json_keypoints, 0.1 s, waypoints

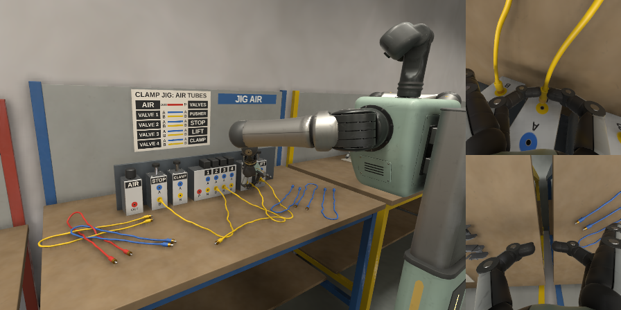R 433 -466 185, 9 0 -100, 0 100 0, 24, tips 0 -22 129, 23 100 132, 0 20 130, -23 99 132. L 673 81 40, 22 -31 -93, -3 95 -32, 6, tips 0 14 127, 23 -103 129, 0 -10 130, -23 -103 128. Base. Camera -342 900 527, 80 -55 -25, -55 -83 4
{"right": {"points": [422.1, -465.6, 304.8, 432.9, -488.0, 185.3, 432.8, -443.6, 185.2], "thumb": [0.0, -21.8, 128.7], "index": [23.0, 99.7, 131.8], "middle": [0.0, 20.3, 130.5], "ring": [-23.0, 99.4, 132.0]}, "left": {"points": [646.6, 117.7, 151.1, 672.3, 93.5, 35.6, 673.1, 68.7, 44.0], "thumb": [0.0, 14.1, 127.2], "index": [23.0, -103.2, 128.5], "middle": [0.0, -9.8, 130.2], "ring": [-23.0, -103.3, 128.2]}, "base": [0.0, 0.0, 0.000]}

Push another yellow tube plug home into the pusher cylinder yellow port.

{"right": {"points": [421.3, -466.1, 305.0, 432.3, -488.1, 185.5, 432.2, -443.6, 185.5], "thumb": [0.0, -22.0, 128.5], "index": [23.0, 103.2, 128.4], "middle": [0.0, 20.2, 130.6], "ring": [-23.0, 102.9, 127.9]}, "left": {"points": [650.4, 118.5, 152.3, 672.1, 90.7, 37.1, 672.3, 71.7, 43.5], "thumb": [0.0, -1.9, 116.2], "middle": [0.0, 18.3, 107.1], "ring": [-23.0, -103.7, 127.9]}, "base": [0.1, 0.0, 0.000]}
